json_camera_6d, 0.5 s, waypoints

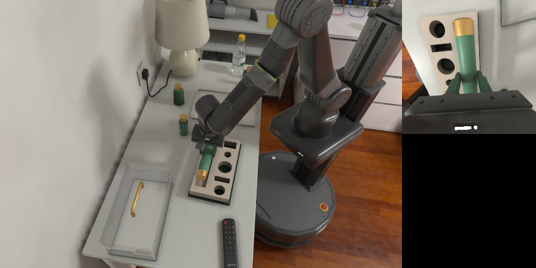R 25 67 1039, -1 64 77, -97 -20 16, 37. Base. Camera 945, 1 -64 -77
{"arm": {"position": [0.025, 0.067, 1.039], "rotation": [-0.251, 0.745, -0.618, -0.968, -0.197, 0.156], "gripper": 0.037}, "base": [0.000, 0.000, 0.000]}

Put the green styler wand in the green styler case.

{"arm": {"position": [0.025, 0.073, 1.043], "rotation": [-0.242, 0.747, -0.619, -0.970, -0.189, 0.151], "gripper": 0.000}, "base": [0.000, 0.000, 0.000]}
